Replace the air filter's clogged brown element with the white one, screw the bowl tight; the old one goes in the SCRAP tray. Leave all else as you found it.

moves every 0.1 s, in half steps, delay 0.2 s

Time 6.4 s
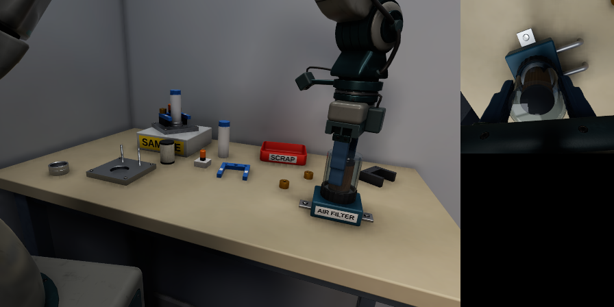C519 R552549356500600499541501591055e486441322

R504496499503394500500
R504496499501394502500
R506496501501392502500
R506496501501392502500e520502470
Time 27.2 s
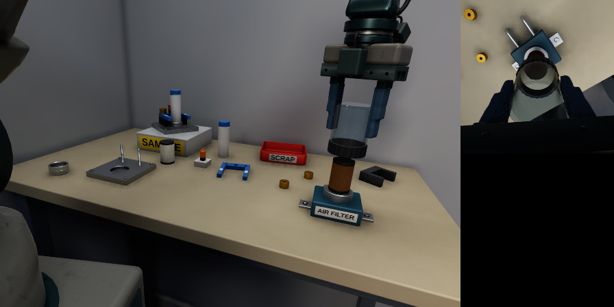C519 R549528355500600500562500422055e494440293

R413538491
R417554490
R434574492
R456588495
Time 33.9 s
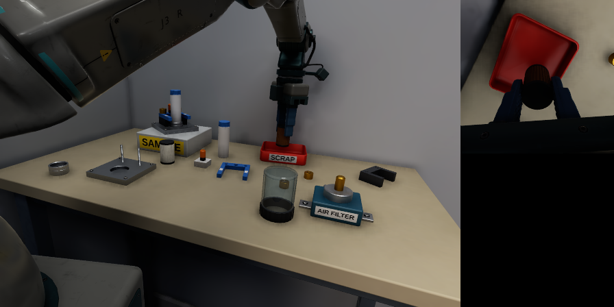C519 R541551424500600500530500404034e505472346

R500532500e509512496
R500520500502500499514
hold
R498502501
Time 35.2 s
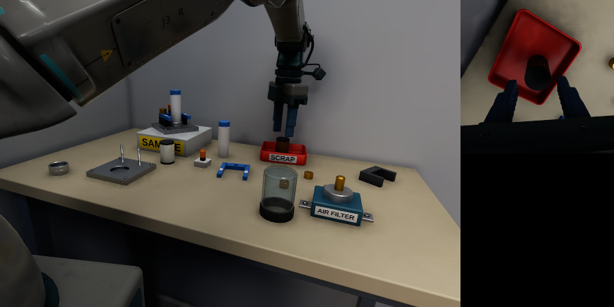C519 R537541423500600500543500410048e505469343

R402478479500476500500
R393498478498478501513
R390506478498478501500
R390508478500476500500e472464479
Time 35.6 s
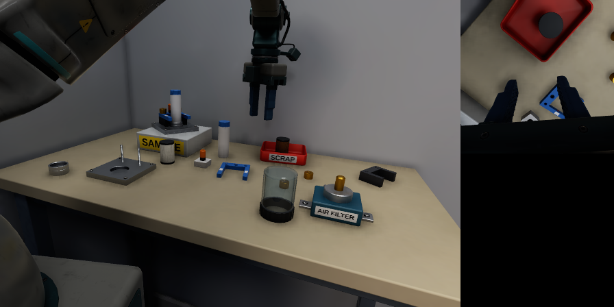C519 R518537420500600500557500418059e497456337

R390510478500476500500
R392510476498478501500
R390510478498478501500
R390512478500476500500
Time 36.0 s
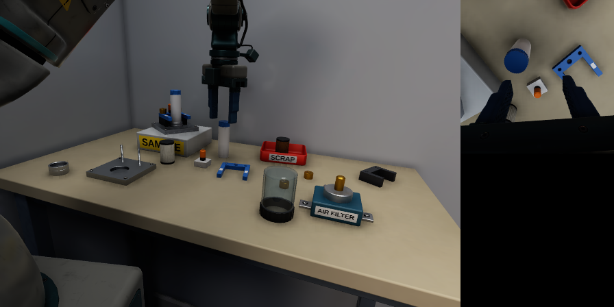C519 R494539415500600500570500429061e490449333

R397518480501476502500
R408526482500478503500
R438532487498480501500
R467532493500484500500
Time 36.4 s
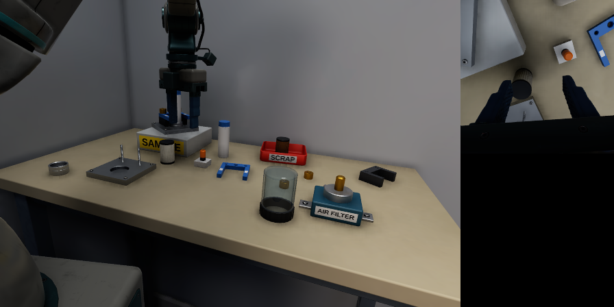C519 R471543411500600500582500443061e484445333

R488520497500492500500
hold
hold
hold
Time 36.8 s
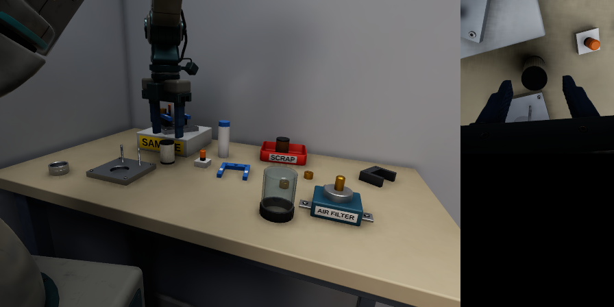C519 R467548410500600500586500449061e483446335

hold
R497512502
R495528504
R498542504
R500548503
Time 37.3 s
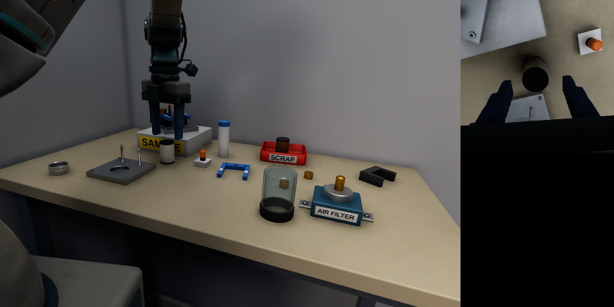C519 R466551410500600500586500449061e484447337

R500542500
R500530500
R500516500
hold
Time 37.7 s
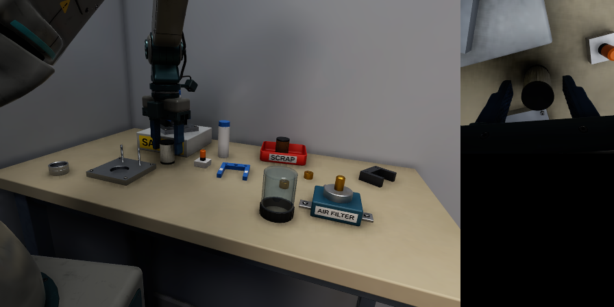C519 R466560411500600500586500449061e485450341

hold
R499498498500498500460
R500498500500498500460
R500500500500500500460
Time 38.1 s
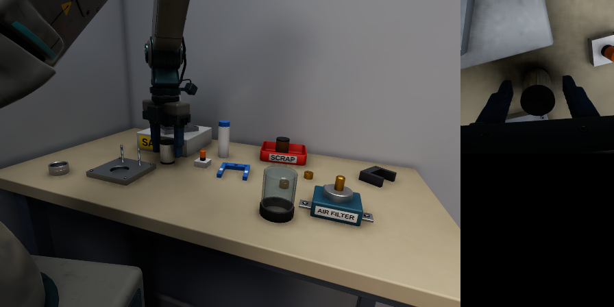C519 R466560411500600500586500449034e485451341

R500500500500500500490
R500500500500500500490
R500500500500500500490
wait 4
R500480500500502500500
R500458500500506500500
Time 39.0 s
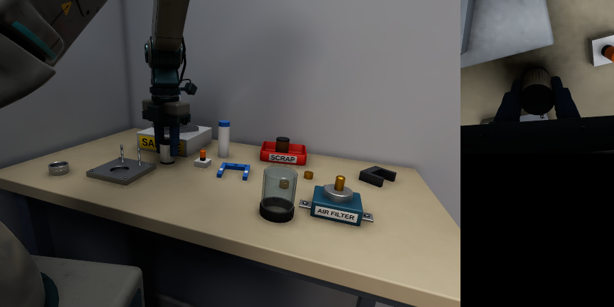C519 R466560411500600500586500449033e485451341

R502446499500508500500
R505448496500508500500
R524460485500508500500
R545470471500508500500
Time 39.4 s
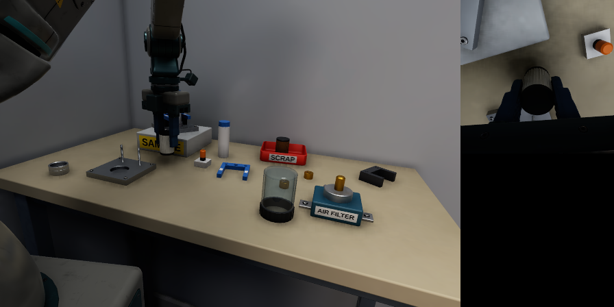C519 R467550410500600500583500445033e483446336

R569480458500508500500
R584486449500508500500
R591488444498508501500
R592490443500508500500e521488444
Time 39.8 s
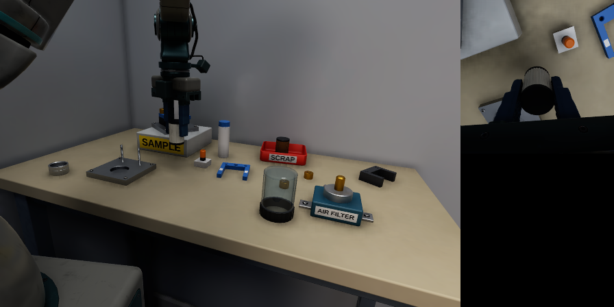C519 R478545403500600500580500441033e485442326

R592492443500508500500
R592490443500508500500
R591488444499510498500
R591490444499510498500
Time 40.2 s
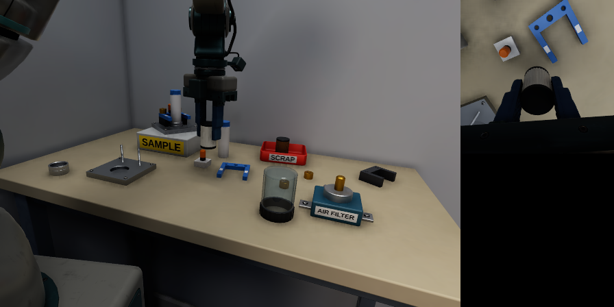C519 R500543389500600501576501435033e488439314

R593490444500508500500
R593490444500508500500
R592490443498508501500
R591490444498508501500
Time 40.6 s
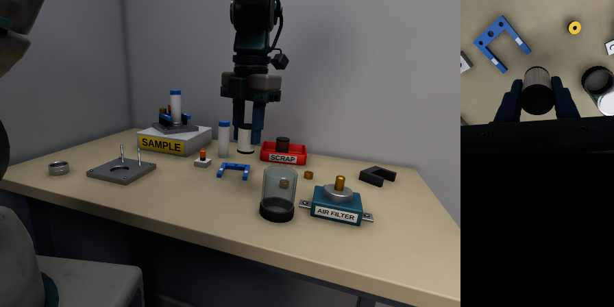C519 R518541378500600501572500431033e491439305

R591490444500508500500
R591490444499508498500
R586492448499508498500
R575500453500508500500
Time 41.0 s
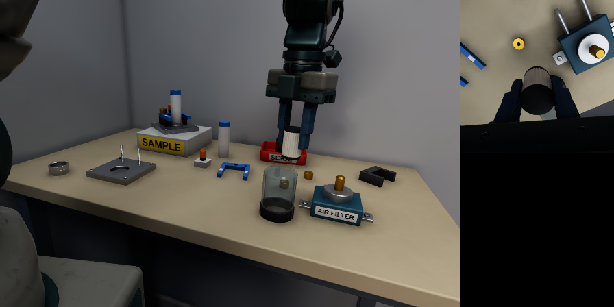C519 R538539365499600500568501426033e496441298

R551510469502508499500
R528518484499506498500
R509512496499504498500
R502504499
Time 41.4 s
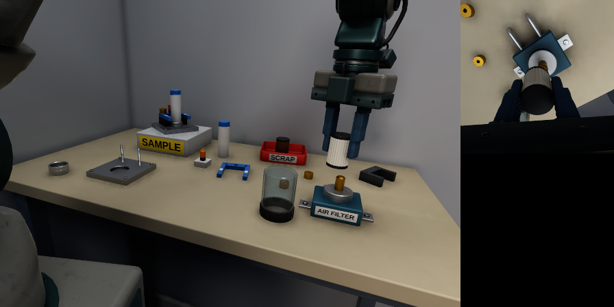C519 R551539356500600500563500422033e500444295

hold
hold
hold
R498504501
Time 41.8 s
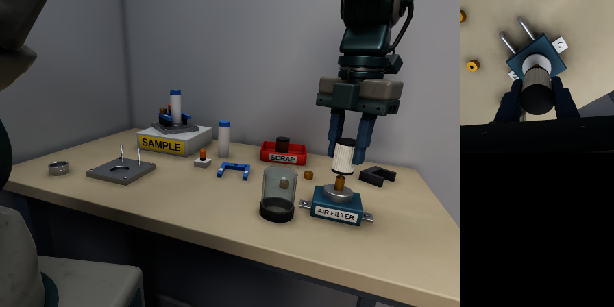C519 R552541356500600500562500422033e500444295

R498508501
R500510500
R500510500
R500510500
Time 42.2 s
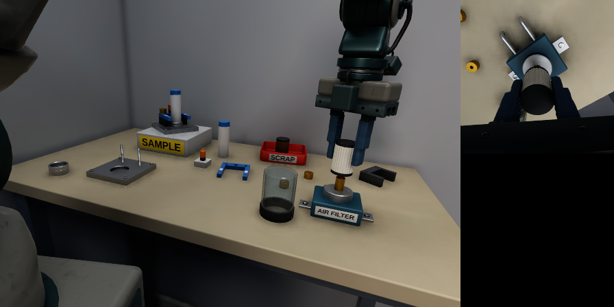C519 R552542356500600500562500422033e501444296

R500512500
R500512500
R500510500
R500510500
